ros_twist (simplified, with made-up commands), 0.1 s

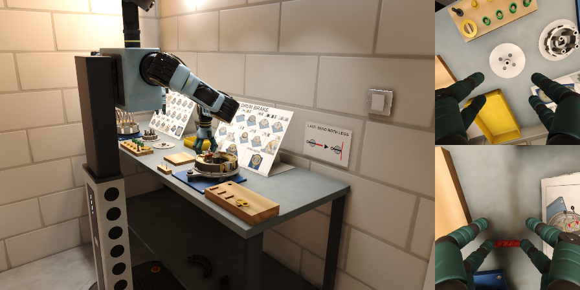R 392 17 30, 0 -1 -100, 100 -9 0, 49, tips 18 -33 131, 19 32 131, -19 26 133, -19 -28 134. L 304 336 199, 0 -1 -100, 34 94 0, 62, tips 18 39 131, 19 -39 131, -19 -39 132, -19 40 132. Base. Camera -413 -1270 527, 54 79 -29, 83 -56 0

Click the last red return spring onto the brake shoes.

right_twist: {linear: {x: 0.000, y: 0.000, z: 0.000}, angular: {x: 0.00, y: 0.00, z: 0.00}}
right_gripper: {position: 0.049}
right_thumb: {thumb_x: 0.000, thumb_y: 0.000, thumb_z: 0.000}
right_index: {index_x: 0.000, index_y: 0.000, index_z: 0.000}
right_middle: {middle_x: 0.000, middle_y: -0.034, middle_z: -0.007}
right_ring: {ring_x: 0.000, ring_y: 0.033, ring_z: -0.008}
left_twist: {linear: {x: 0.000, y: 0.000, z: 0.000}, angular: {x: 0.00, y: 0.00, z: 0.00}}
left_gripper: {position: 0.062}
left_thumb: {thumb_x: 0.000, thumb_y: 0.000, thumb_z: 0.000}
left_index: {index_x: 0.000, index_y: 0.000, index_z: 0.000}
left_middle: {middle_x: 0.000, middle_y: 0.000, middle_z: 0.000}
left_ring: {ring_x: 0.000, ring_y: 0.000, ring_z: 0.000}
cmd_vel: {linear: {x: 0.000, y: 0.000}, angular: {z: 0.00}}
